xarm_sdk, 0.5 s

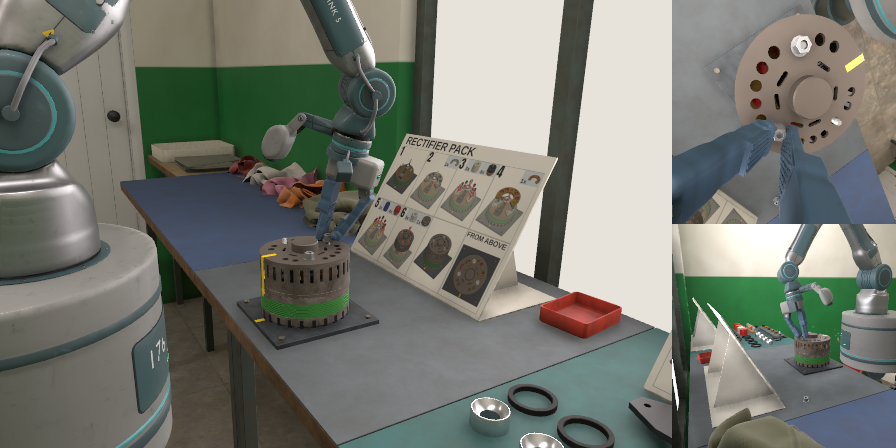R 405 244 136, -25 11 -96, -86 43 27, 11. Camera 328 -632 399, 10 96 -27, 99 -11 0
arm.set_servo_cartesian([404.8, 244.1, 135.9, 164.1, -0.5, -116.5])
arm.set_gripper_position(107)

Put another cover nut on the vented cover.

arm.set_servo_cartesian([407.8, 244.1, 135.5, 164.2, -0.5, -134.2])
arm.set_gripper_position(81)
